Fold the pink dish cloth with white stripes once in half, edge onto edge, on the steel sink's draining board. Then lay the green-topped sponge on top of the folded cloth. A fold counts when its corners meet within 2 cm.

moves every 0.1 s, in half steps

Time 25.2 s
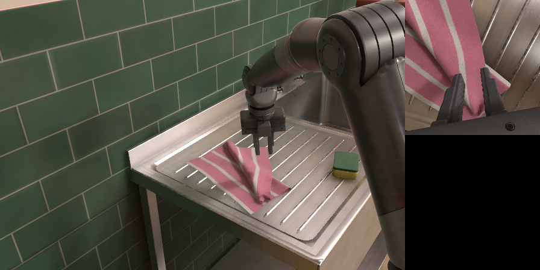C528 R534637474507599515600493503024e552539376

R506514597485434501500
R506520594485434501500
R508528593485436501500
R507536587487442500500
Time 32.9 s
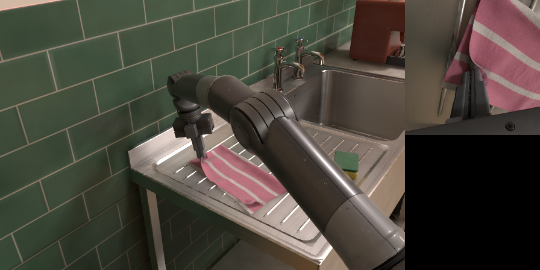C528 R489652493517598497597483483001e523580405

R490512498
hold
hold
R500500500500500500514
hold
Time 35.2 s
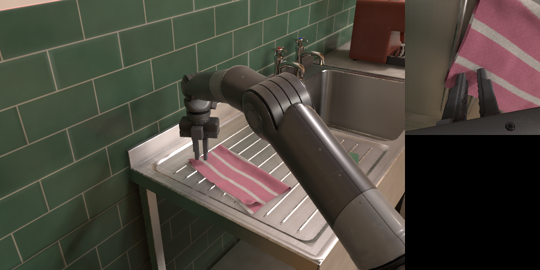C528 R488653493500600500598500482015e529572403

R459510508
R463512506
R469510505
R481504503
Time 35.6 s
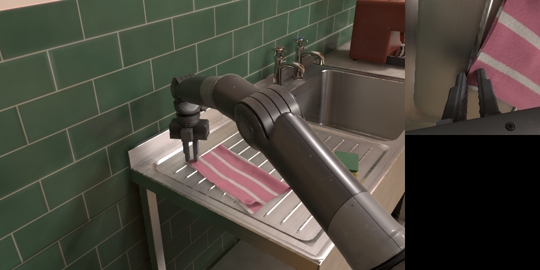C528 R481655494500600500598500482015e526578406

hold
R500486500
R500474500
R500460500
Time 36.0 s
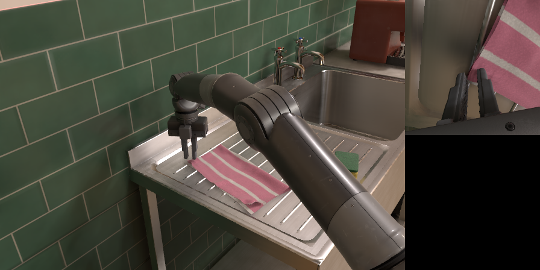C528 R481652494500600500598500482015e525578406

R500454500
R501458502
R500470500
R500484500
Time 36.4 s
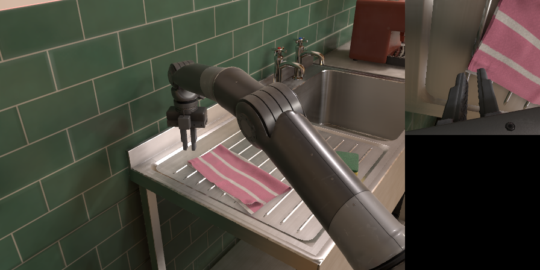C528 R481645494500600500598500482015e526577405

hold
hold
hold
R511500487500508500500
R524500472500518500500
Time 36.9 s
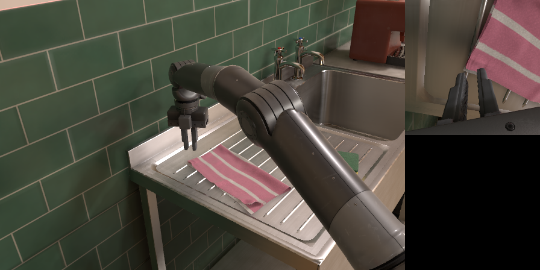C528 R482644493500600500598500479015e527576405

R537498454500530500500
R547502439500540500500
R560500425500548500500
R563500417500552500500
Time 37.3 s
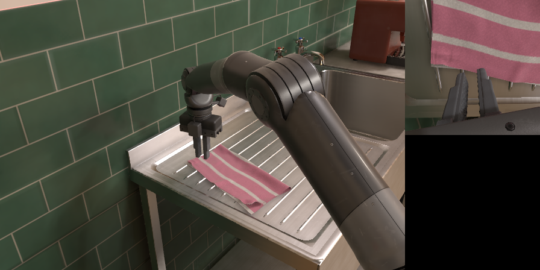C528 R493645480500600500587500451015e530560393

R567500417500554500500
R564504416500556500500
R564506416500556500500
R562508415499552498500
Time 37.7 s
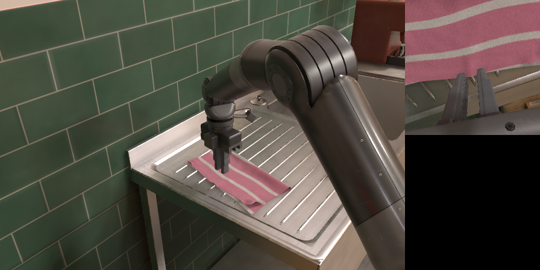C528 R506646462499600500562501421015e535546378

R561516418499540498500
R554526422499526498500
R542530435500512500500
R529528448500504500500
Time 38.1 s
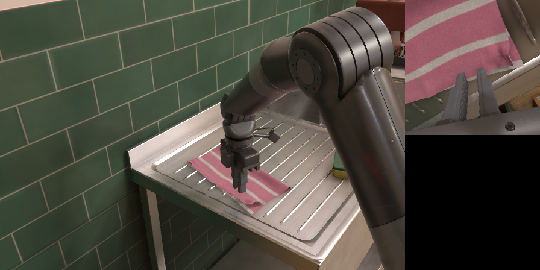C528 R516651447500600501548501412015e541539367

R520520465
R514512475
R513506477
R513504477
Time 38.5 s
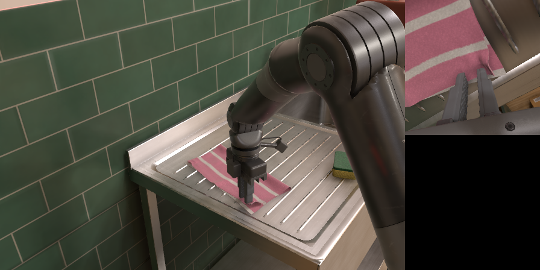C528 R519653442500600501548500412015e544536364

R512506480
R512508480
R510510481
R509508482
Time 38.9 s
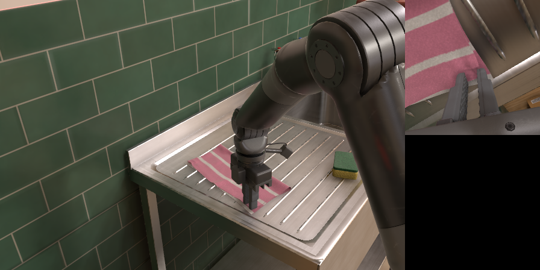C528 R521655438500600501548500412015e546535362

R505506488
R503500496
R500486500
R500472500
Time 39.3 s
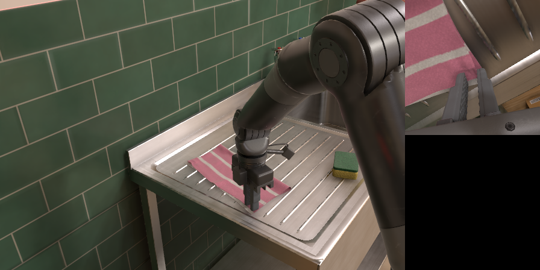C528 R522654437500600500548500412015e546535361

R500456500
R501448502
R500454500
R500466500
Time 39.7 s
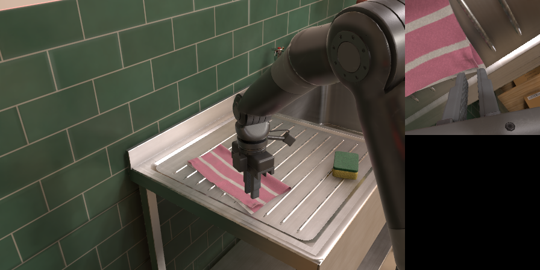C528 R522645437500600500548500412015e550532357

R500482500
hold
hold
hold
R514490509500496500540
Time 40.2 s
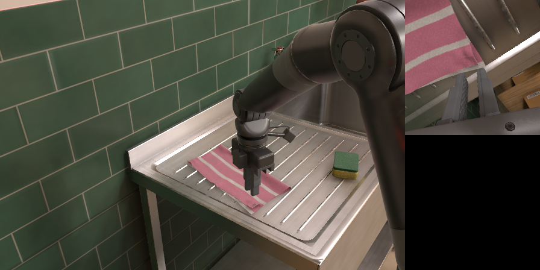C528 R522643437500600500548500412015e551532356

R530478518500488500540
R555466532498480501540
R573458541498474501540
R593456553500470500540
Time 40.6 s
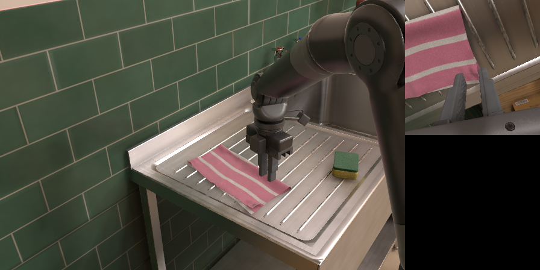C528 R534636444500600500561500420024e556531357

R605460558500466500540
R613472565499464498540
R614482566499464498540
R616496566500464500540
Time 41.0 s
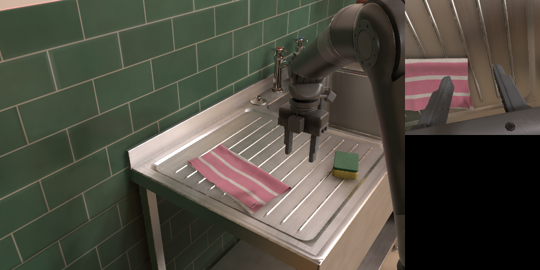C528 R557631457500600499579500438060e560532364

R618506565500464500532
R616516566500464500500
R612522563500464500500
R601528555500470500500
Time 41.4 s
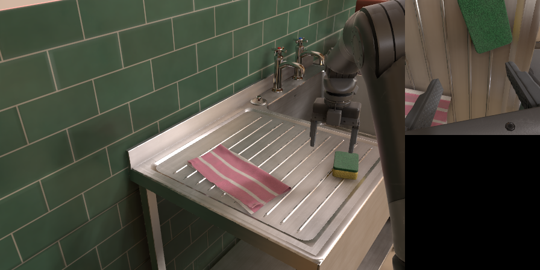C528 R581634470499600499592500460088e564537377

R586530547502480499500
R562528535501490497500
R542524523
R519514510
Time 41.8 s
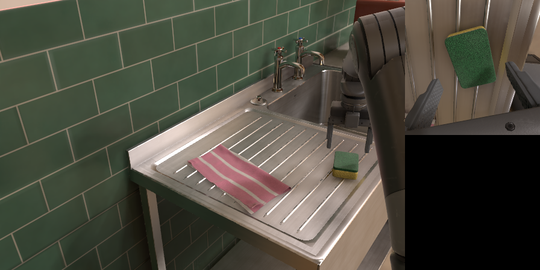C528 R593640477500600499594499466088e567542387

hold
R500498500
hold
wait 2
R500516500501500502500
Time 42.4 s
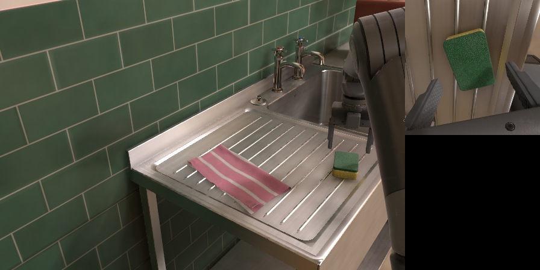C528 R593640477501600499594499466088e567542388

R497532499
R499548498
R497552499
R500548500
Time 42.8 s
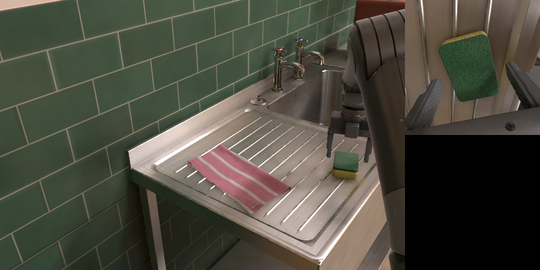C528 R593648477500600500594500466088e567544391

R497536499
R500520500
hold
R500500500
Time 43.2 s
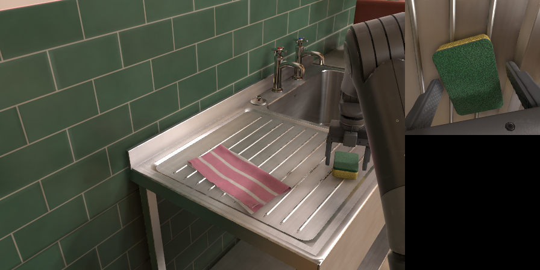C528 R592653477500600500594500466088e567546393

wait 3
R500500500500500500497
R500500500500500500496
hold
hold
R500498500500500500497
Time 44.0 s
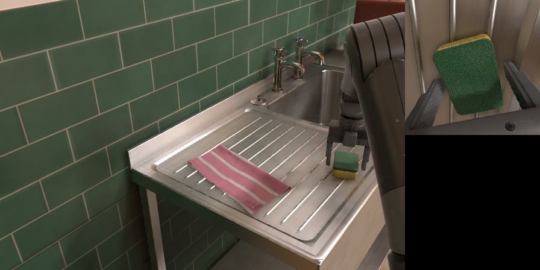C528 R592654477500600500594500466084e567546393

hold
R500500500500500500497
hold
R500500500500500500497
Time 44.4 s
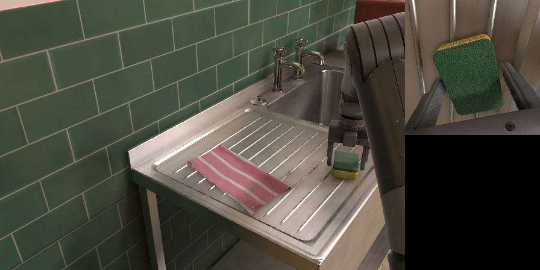C528 R592654477500600500594500466078e567546393

hold
R500498500500500500497
hold
R500500500500500500497
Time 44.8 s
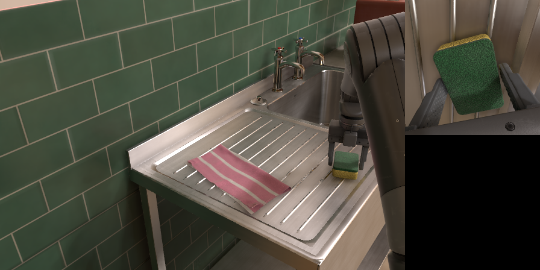C528 R592653477500600500594500466072e567546393

hold
R500500500500500500497
hold
R500500500500500500497
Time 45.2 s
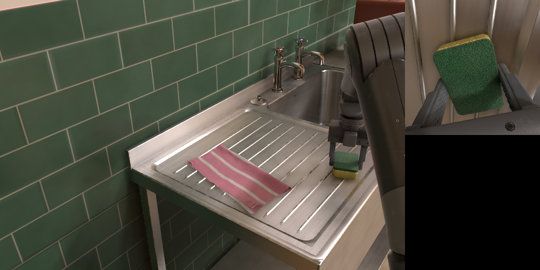C528 R592653477500600500594500466066e567546393

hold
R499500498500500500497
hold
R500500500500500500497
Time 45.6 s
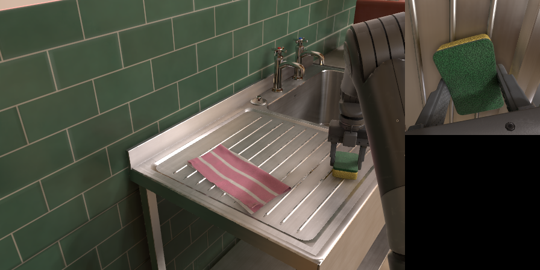C528 R592653476500600500594500466060e567546393

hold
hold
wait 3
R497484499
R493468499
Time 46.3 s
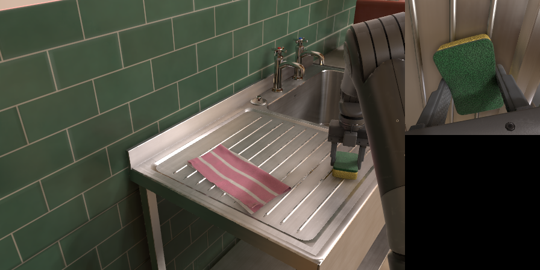C528 R592653477500600500594500466058e567545392

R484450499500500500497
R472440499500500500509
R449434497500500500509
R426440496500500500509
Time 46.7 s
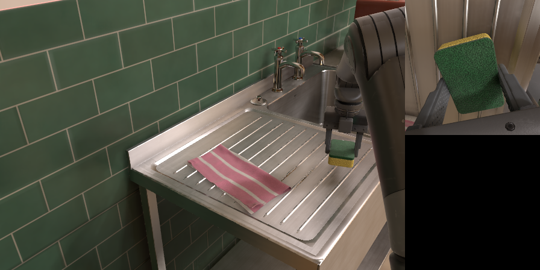C528 R586641476500600500594500466063e565542387

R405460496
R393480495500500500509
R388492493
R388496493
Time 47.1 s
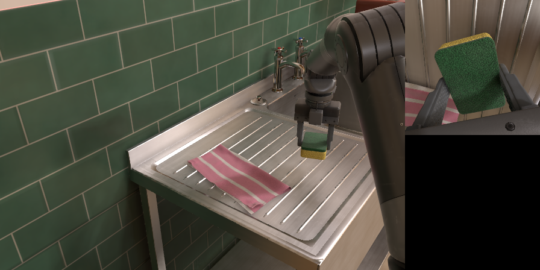C528 R565635475500600500594500466065e559540382

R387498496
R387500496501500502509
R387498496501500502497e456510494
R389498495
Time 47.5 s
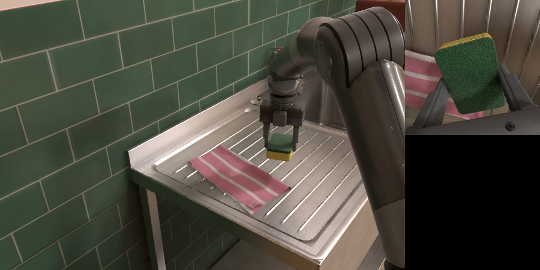C528 R545635474500600500594500466064e551541380

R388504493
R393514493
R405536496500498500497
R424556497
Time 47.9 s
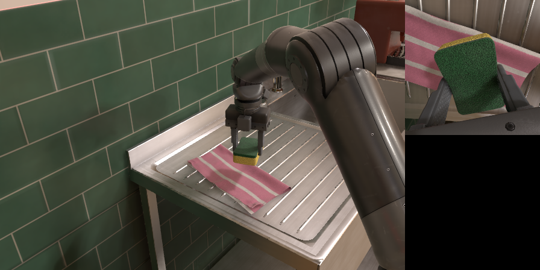C528 R520638473500600500594500466058e542545381

R449562497
R468558499
R487546500500502500497
R491530500501500502496
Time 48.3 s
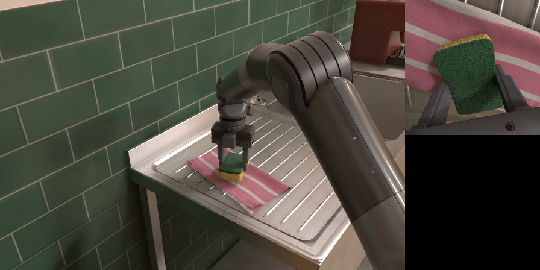C528 R512650473500600500594500466056e536550385

R497514499501500502500
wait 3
R500500500500500500526
hold
hold
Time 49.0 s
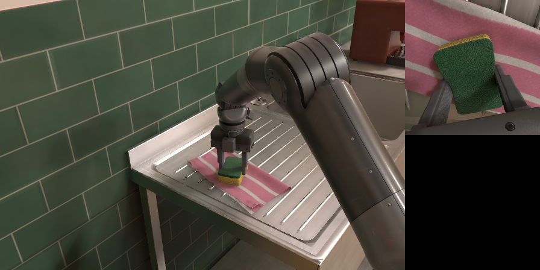C528 R512652473499600500594501466055e536551385

R500498500
hold
hold
hold
